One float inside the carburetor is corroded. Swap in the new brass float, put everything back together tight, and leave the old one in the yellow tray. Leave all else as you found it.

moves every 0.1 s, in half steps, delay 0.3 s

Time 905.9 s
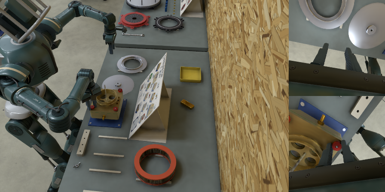C543 R428776520500600498425499434023e414716446 L449766629502600504490504401043e389715679

R500500500500400500500
R500500500500400500500e502490500
R500500500500400500500 Le500500500
R500500500500402500500
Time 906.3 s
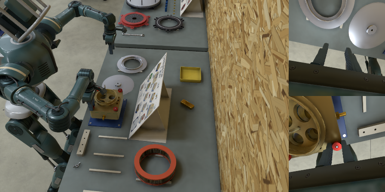C543 R428776519501600499493499400023e414715446 L449766629502600504490504401043e389715679

R500500500500410500500
R500500500500424500500
R500502500500446500500
R500500500500466500500
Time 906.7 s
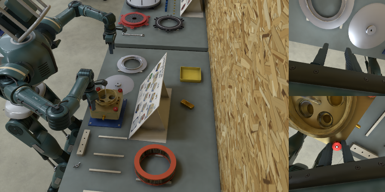C543 R428776519502600500563499422023e414713446 L449766629502600504490504401043e389715679

R500498500500484500500
R500494500
hold
R500492500
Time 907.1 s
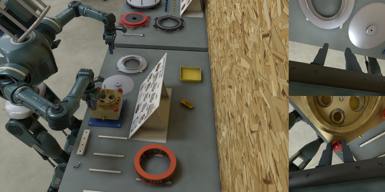C543 R428776519502600501586499450023e414713446 L449766629502600504490504401043e389715679

hold
hold
R500492500500500500514
R500492500500500500509
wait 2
R500504500
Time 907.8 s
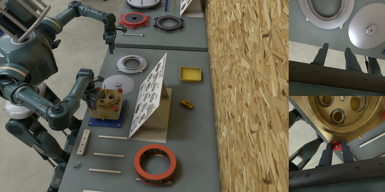C543 R428776519502600501587499450024e414713446 L449766629502600504490504401043e389715679

R498508500
R498508500500506500500
R500504500500516500500
R500500500500536500500
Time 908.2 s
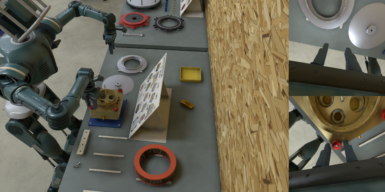C543 R428775519502600501587499450032e414712446 L449766629502600504490504401043e389715679

R500500500500558500500
R500500500500578500500
R500500500500592500500
R500500500500600500500
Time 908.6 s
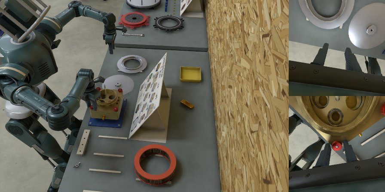C543 R428776519502600500578499438032e414713446 L449766629502600504490504401043e389715679

R500500500500602500500
R500500500500602500500e500498500
R500500500500602500500
R500500500500604500500
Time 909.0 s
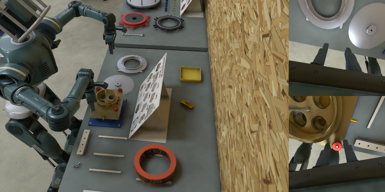C543 R428776519502600499523499403032e414714446 L449766629502600504490504401043e389715679

R500500500500602500500
R500500500502602500500e500500498
R500500500502602500500 Le500508500
R500498500500602500500
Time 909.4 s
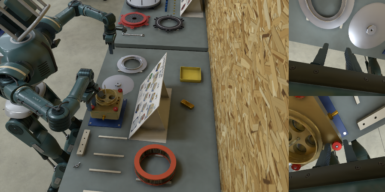C543 R428776520501600498447499415032e414715446 L449766629502600504490504401043e389714679

R500500500500602500500
R500502500500602500500
R500500500500602500500
R500500500500602500500
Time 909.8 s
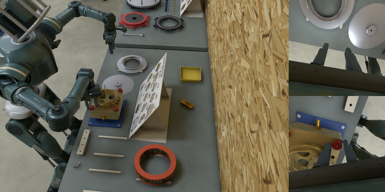C543 R429775520499600499403499477032e414715446 L449765629502600504490504401043e389715679

R500500500500602500500
R500500500500604500500
R500500500500604500500
R500500500500602500500e500500500
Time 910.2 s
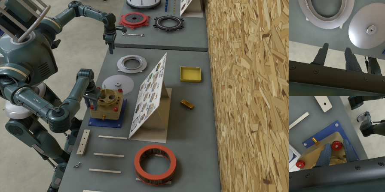C543 R429776520498600500415499553032e414717446 L449766629502600504490504401043e389715679

R500500500500602500500
R500500500500602500500
R500500500500602500500
R500500500500602500500e502500500
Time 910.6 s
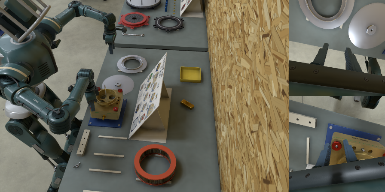C543 R430776520499600501478499597032e414718446 L449766629502600504490504401043e389715679

R500500500500602500500 Le500500500
R500498500500596500500e500504500
R500498500500586500500 Le498492500
R498502500500568502500
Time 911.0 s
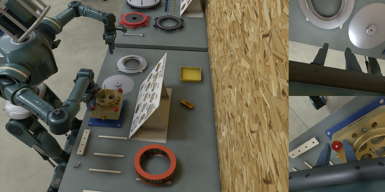C543 R430776519500600502553498585032e414719446 L449766629502600504490504401043e389716679

R502500500500544500500
R500502500500524500500
R500500500
hold
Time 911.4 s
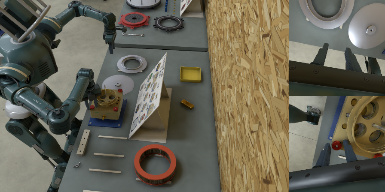C543 R429775519501600502593499536032e414718446 L449765629502600504490504401043e389715679

hold
R500500500500500500468
hold
hold
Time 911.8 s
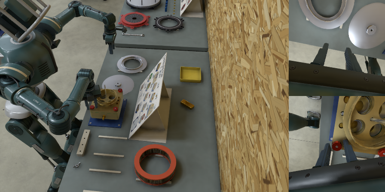C543 R429776519501600502597499525032e413719446 L449766629502600504490504401043e389715679

hold
R500496500
R500492500
R500490500500494500500
R500490500500484500500
R500490500500464500500
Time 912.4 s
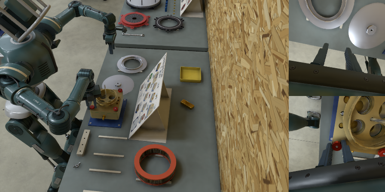C543 R429776519501600502597499525023e413719446 L449766629502600504490504401043e389715679

R500490500500442500500
R500490500500422500500
R500490500500408500500
R500490500500400498500
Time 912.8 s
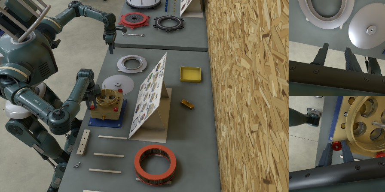C543 R429776519500600502592499539023e413719446 L449766629502600504490504401043e389715679

R500490500500398498500
R500490500500398500500
R500490500500398500500
R500490500500398498500
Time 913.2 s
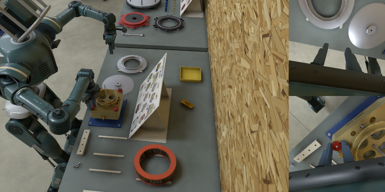C543 R429776519499600502548499588023e414719446 L449766629502600504490504401043e389715679

R502490500500396498500
R500490500500398500500
R500490502500398500500
R500490502500398500500
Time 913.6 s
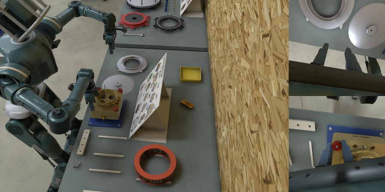C543 R429776520498600501472499596023e414718446 L449766629502600504490504401043e389715679

R500490502500398500500
R500490502502398500500
R500490502502396500500e500486498
R500490502500396500500
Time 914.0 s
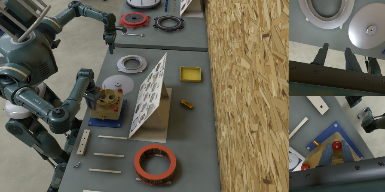C543 R429776520498600499412499548023e414717446 L449766629502600504490504401043e389715679

R500490502500398500500
R500490502500398500500
R500490502500398500500
R500490502500398500500
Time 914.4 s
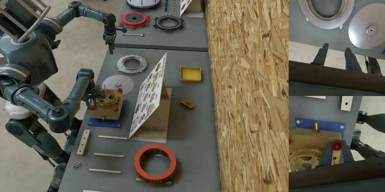C543 R428776520499600498404499471023e414716446 L449766629502600504490504401043e389716679

R498490502500398500500
R498490500500398500500
R498490500500398500500e500486498
R500490500500396500500
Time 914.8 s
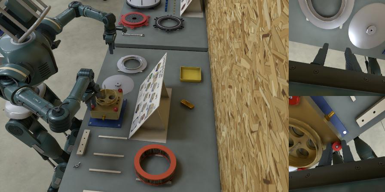C543 R428775520501600498452499412023e414716446 L449766629502600504490504401043e389716679

R500490500500396500500
R500490500500404500500
R500490500500414500500
R500490500500432500500
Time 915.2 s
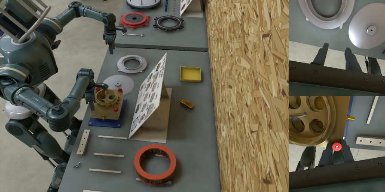C543 R428775519502600499529499404023e414715446 L449766629502600504490504401043e389716679

R500492500500456500500
R500492500500476500500
hold
hold
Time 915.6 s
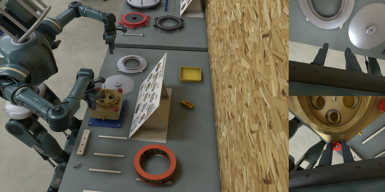C543 R428775519502600500581499441023e414715446 L449766629502600504490504401043e389716679

R500492500500500500515
R500492500500500500509
hold
R498500498
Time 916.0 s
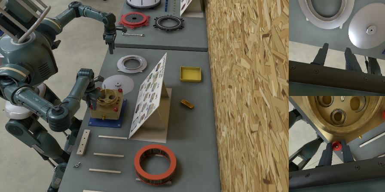C543 R428775519501600501587499450023e414715446 L449766629502600504490504401043e389716679

hold
R498506500
R498508500500502500500
R498506500500510500500
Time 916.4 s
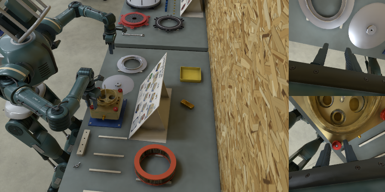C543 R428774519502600501587499450032e414714446 L449766629502600504490504401043e389716679

R500502500500524500500
R500502500500548500500
R500500500500568500500e500496500
R500500500500586500500
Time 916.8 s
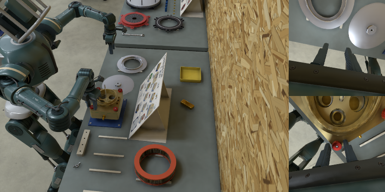C543 R428775519502600501585499447032e414715446 L449766629502600504490504401043e389716679

R500500500500596500500
R500500500500602500500
R500498500500602500500
R500500500500602500500e500498500
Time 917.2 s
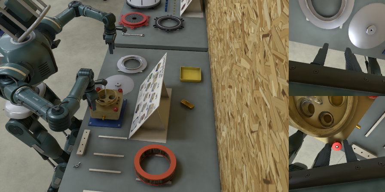C543 R428775519502600500549499413032e414715446 L449766629502600504490504401043e389715679

R500500500500602500500
R500500500500602500500
R500500500500602500500
R500500500500602500500
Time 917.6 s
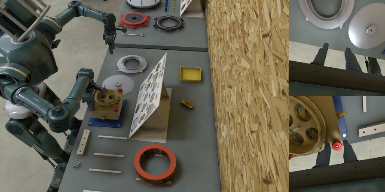C543 R428775520501600498474499403032e414715446 L449766629502600504490504401043e389715679

R500500500500604500500e500500498
R500498500500602500500
R500498500500602500500
R500500500500602500500
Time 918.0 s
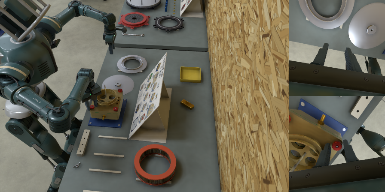C543 R428776520499600498413499450032e414717446 L449766629502600504490504401043e389715679

R500500500500602500500
R500500500500602500500e500500498
R500500500500602498500
R500500500500602500500
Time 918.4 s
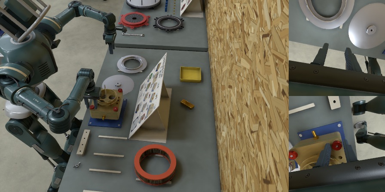C543 R429775520498600499403499526032e414718446 L449766629502600504490504401043e389715679

R500500500500602500500
R500500498500602500500
R500500500500604500500
R500500500500604500500e500500500
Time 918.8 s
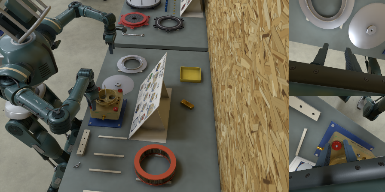C543 R430775520498600501459499591032e414719446 L449766629502600504490504401043e389716679

R500500500500602500500
R500500500500602500500
R500500500500600500500
R500500500500592500500
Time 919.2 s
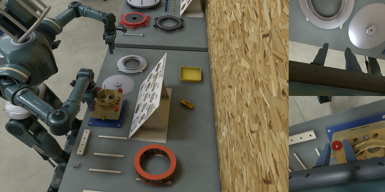C543 R430775519499600502527499596032e413720446 L449766629502600504490504401043e389716679

R500500500500578500500
R500500500500554500500e502496502
R500500502500534500500 Le498494500
R500500500500516500500e500498502
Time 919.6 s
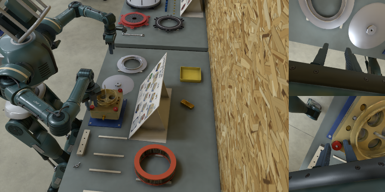C543 R429775519501600502585499552032e413721446 L449766629502600504490504401043e389716679

Le498492500
Re500506500
R500498500500500500467 Le498494502
hold
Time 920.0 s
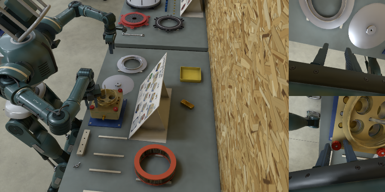C543 R429775519501600502597498525032e413720446 L449765629502600503490504401043e389716679

hold
hold
R500502500
R500498500
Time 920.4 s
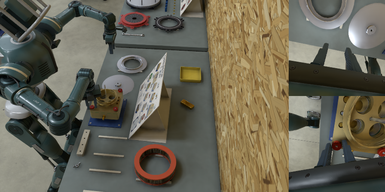C543 R429775518501600502597499525024e413720446 L449765629502600504490504401043e389715679

R500494500500498500500
R500492500500488500500
R500492500500476500500
R500492500500454500500
R500492500500432500500
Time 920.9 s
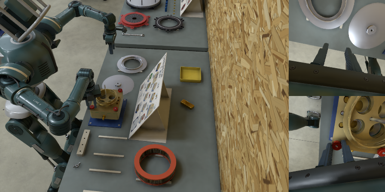C543 R429775518501600502596499527023e413720446 L449766629502600504490504401043e389715679

R500492500500414500500
R500492500500402500500
R500492500500398500500
R500492500500398500500
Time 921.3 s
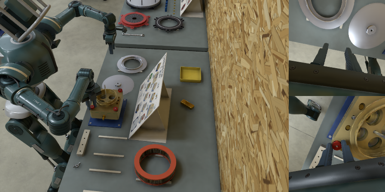C543 R429775519500600502577499564023e413720446 L449766629502600504490504401043e389715679

R500492500500398500500
R500492500500396500500
R500494500500398498500
R500494500500398498500
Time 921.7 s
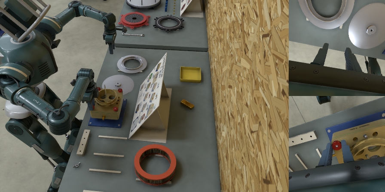C543 R430775519499600501510499599023e413719446 L449766629502600504490504401043e389715679

R500494500500398500500
R500494500500398500500
R500494500500398500500
R500494500500396500500
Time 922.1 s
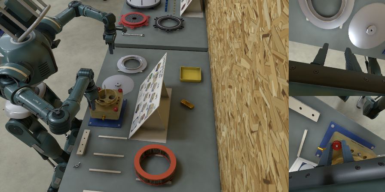C543 R429775520498600500437499578023e414718446 L449766629502600504490504401043e389715679

R500494500500396500500
R500494500500398500500
R500494500500398500500
R500494500500398500500
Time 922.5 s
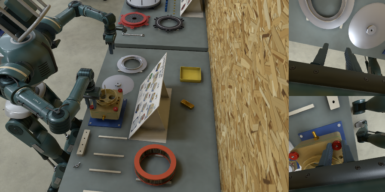C543 R429775520499600499401499510023e414718446 L449766629502600504490504401043e389715679

R500494500500398500500
R500494500500398500500
R500494500500396500500e502486500
R500494500500398500500 Le500500500
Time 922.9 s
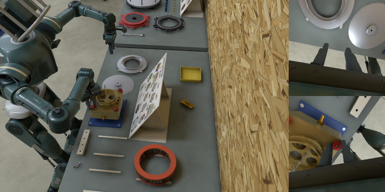C543 R428775520500600498422499437023e414717446 L449766629502600504490504401043e389715679

R500494500500398500500
R500494500500398500500
R500496500500398500500
R500496500500400500500
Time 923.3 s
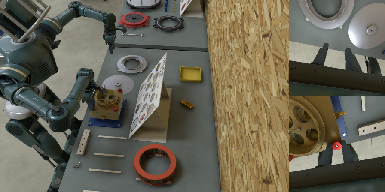C543 R428775519501600499490499401023e414715446 L450765629502600504490504401043e389716679

R500496500500408500500
R500496500500422500500
R500496500500444500500
R500494500500466500500
